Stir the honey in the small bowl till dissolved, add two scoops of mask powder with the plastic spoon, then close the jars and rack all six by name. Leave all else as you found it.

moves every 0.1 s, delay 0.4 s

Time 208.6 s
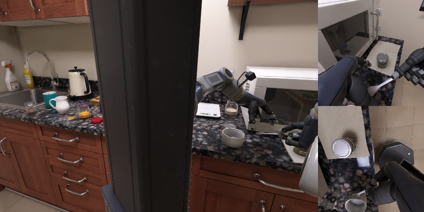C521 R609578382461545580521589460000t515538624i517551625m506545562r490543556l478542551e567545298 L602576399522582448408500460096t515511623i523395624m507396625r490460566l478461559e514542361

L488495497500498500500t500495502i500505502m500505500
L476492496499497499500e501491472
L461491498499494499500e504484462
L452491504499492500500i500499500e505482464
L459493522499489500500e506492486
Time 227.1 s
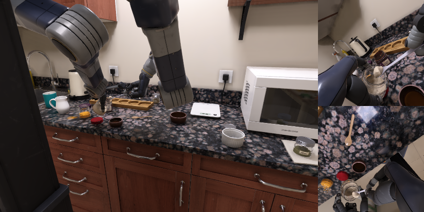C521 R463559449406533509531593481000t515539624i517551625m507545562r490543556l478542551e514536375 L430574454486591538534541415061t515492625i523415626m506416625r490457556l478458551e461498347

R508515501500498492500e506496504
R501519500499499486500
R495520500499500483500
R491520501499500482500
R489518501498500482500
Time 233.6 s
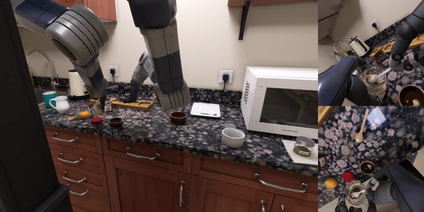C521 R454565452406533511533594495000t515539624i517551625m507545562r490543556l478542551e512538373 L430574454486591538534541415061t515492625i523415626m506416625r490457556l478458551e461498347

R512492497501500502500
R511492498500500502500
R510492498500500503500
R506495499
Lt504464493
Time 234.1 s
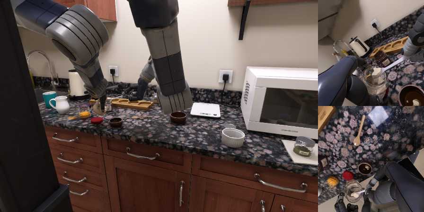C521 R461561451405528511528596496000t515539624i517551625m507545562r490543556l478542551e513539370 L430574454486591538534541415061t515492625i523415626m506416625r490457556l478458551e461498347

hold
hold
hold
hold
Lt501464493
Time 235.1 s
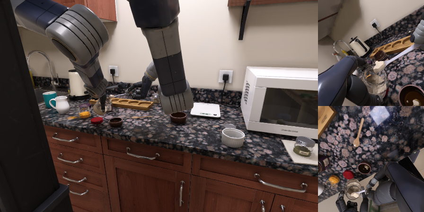C521 R464559450404525511525597496000t515539624i517551625m507545562r490543556l478542551e514539370 L430574454486591538534541415061t516492625i523415626m506416625r490457556l478458551e461498347

R514510501500497497500
R507514500500498492500
R499518500499499486500
R493520500498499483500
R490520500498500482500
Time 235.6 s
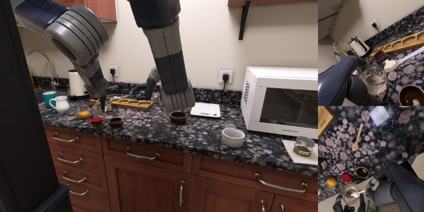C521 R470562452404526508526596496000t515539624i517551625m506545562r490543556l478542551e515538371 L430574454486591538534541415061t516492625i523415626m506416625r490457556l478458551e461498347

R488517500499500481500
R488512500499500481500e498493515 L499499499
R487505500499500482500
R487499500498500482500
R485495500498500482500
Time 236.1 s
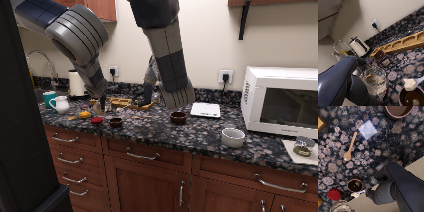C521 R468574452416555505554584495000t515539624i517551625m507545562r490543556l478542551e514536375 L430574453486591538534541415061t515492625i523415626m506416625r490457556l478458551e461498347

R484493500499500482500
R484493500499500482500
R485493500499500482500 Lt500464493i499516499
R486493500499500483500
R488494500499500486500
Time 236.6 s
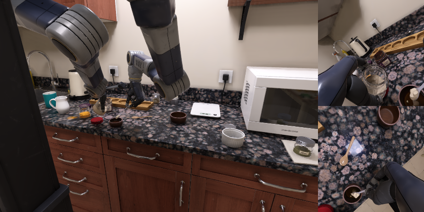C521 R462575452440580503579560493000t515539624i517551625m507545562r490543556l478542551e510530386 L430574453486591538534541415061t515492625i523415626m506416625r490457556l478458551e461498347

R493496500499500492500
R498498499500500497500
hold
hold
hold
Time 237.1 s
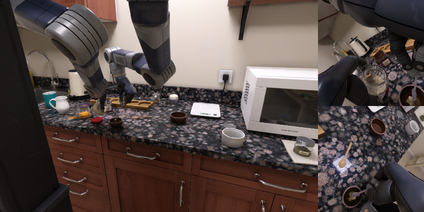C521 R457573453463593501593537492000t515539624i517551625m507545562r490543556l478542551e501523396 L430574454486591538534541415061t514492625i524415626m506416625r490457556l478458551e461498347

hold
hold
R504490499500500504500
R509479499500500508500
R514474498501500509500e519502496
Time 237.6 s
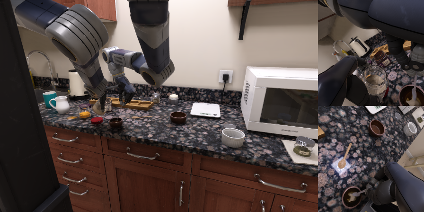C521 R457573453464593502593536492000t515539624i517551625m507545562r490543556l478542551e500523396 L430574453486591538534541415061t514492625i524415626m506416625r490457556l478458551e461498347

R516473498501500510500e520502495 L502499499500500499500t503464493
R520473499501502512500e520503493 L511500500499502496500
R522475500502503512500 L519501500497504493500
R520484502502504510500 L519501500497505493500
R517494502502505507500 L515501499498504494500
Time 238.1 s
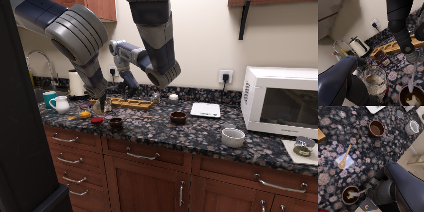C521 R462562453452587503587548492000t515539624i517551625m507545562r490543556l478542551e508525394 L430574454487592538534540415061t514492625i524415626m506416625r490457556l478458551e461498347

R516499502502506505500 L513502499499503494500
R515499503502506504500 L514502499499503494500
R515499503502506504500 L513502499498503494500
R516499503502506505500 L513501499498504494500
R527501507503511508500 L524503500497506491500e499504502
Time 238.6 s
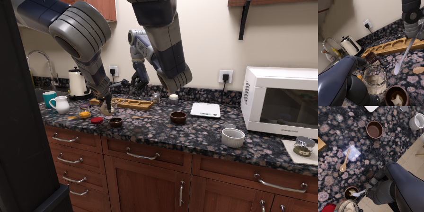C521 R472555455438578511577563487000t515539624i517551625m507545562r490543556l478542551e515528389 L440576454500594535532533411061t515492625i524415626m506416625r490457556l478458551e462497347

R541504512505517512500 L539507501495508486500e499507505
R549506514507520515500 L548509501493510482500
R549506512507520515500 L549508502494510481500e496516508
R541504509505517512500 L548508501494510482500e488526504
R529501507504513508500 L545511499494511482500e481534503
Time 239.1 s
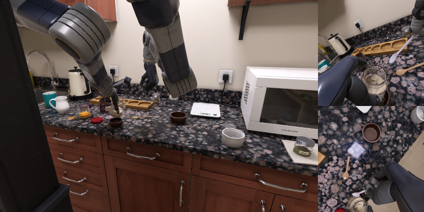C521 R486555459431568527564574477000t515539624i517551625m507545562r490543556l478542551e519531382 L454578454519594528527522406061t515492625i524415626m506416625r490457556l478458551e462498348

R514500504502508504500 L538513499494510484500e482533507
R503500502 L530514500495507487500e486527511
L518515501497504492500e489520511
L506515501e491515508
R499499498 L499514500501500499500e492511505
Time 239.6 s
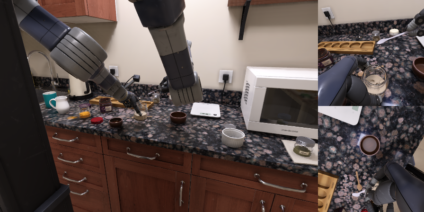C521 R505557465431550552540586470000t515539624i517551625m507545562r490543556l478542551e522534374 L481584454552585510513504401061t515492625i524415626m506416625r490457556l478458551e456512352

L498511499e493509503
L498506498
L498502499
hold
hold
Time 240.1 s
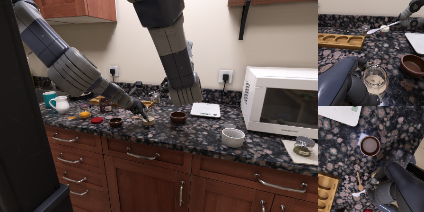C521 R506557466431550552540586470000t515539624i517551625m507545562r490543556l478542551e522534374 L486592455559581506510501400061t515492625i524415626m506416625r490457556l478458551e450520355

hold
hold
hold
hold
R505500499500491499500 Lt501478497i498510499m500512498
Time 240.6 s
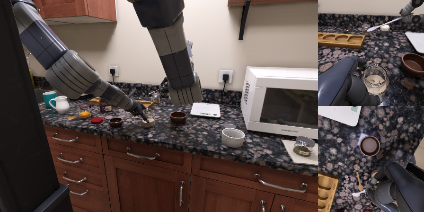C521 R506557466431550552540586470000t515539624i517551625m507545562r490543556l478542551e522534374 L486593454559581506510501400061t515492625i524415626m506416625r490457556l478458551e450520355

R511502498499481498500 Lt500496500i500502500m500502500
R516503497499476497500 Lt500501500i500499500m500499500
R517504497499473496500 L499499499t500502500i500497500m500497500
R518505496498471495500e519479517 L494492499t500502500i500496500m500496500
R517505495498471495500e518478517 L489484499t500506500i500494500m500494500r500501501l500501501
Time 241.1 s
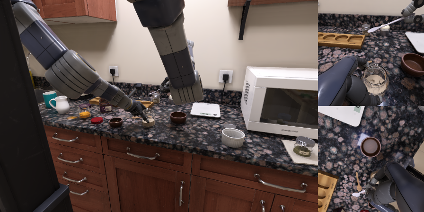C521 R508558465425552542545586475000t515539624i517551625m507545562r490543556l478542551e524532377 L486593454559581506510501400063t516493625i524414626m506416626r490457556l478458551e450520355

R516504495499471496500 L483479498t500513500i500486500m500487500r500501502l500500503
R515504496499471496500 L481478497i500490500m500488500r500502506l500501504
R514505497499471495500 L483479497r500501504l501503504
R514506497499471495500 L487483498l501502505
R515506497499471495500 L493491499r500500502
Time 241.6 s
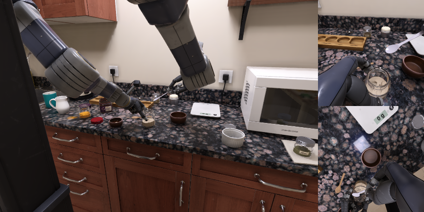C521 R518561462419558498558581501000t515539624i517551625m507545562r490543556l478542551e533522385 L482587454558581507510501400081t516502625i524404626m506407626r490458557l478459552e451518353

R515505496499471495500 L497497500
R514504495499471495500 Lr500500502l501500502
R514504494500471495500 Lr500500502
R514504494501471496500 Lr500500502
R513504493501471496500 Lr500500502
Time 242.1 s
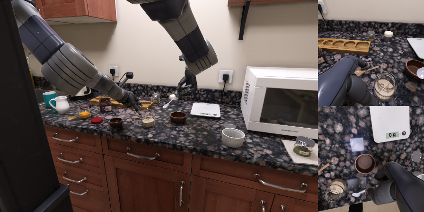C521 R527564459437563455556577531000t515539624i517551625m507545562r490543556l478542551e534511395 L477580454558581506510501400092t516508624i524403627m506399626r490459562l478461558e451516350

R513505493502471496500
R512505493502470497500
R512504492503471497500e508504493 Lr500500501
R511504493504471498500e511505488
R511505492504471498500
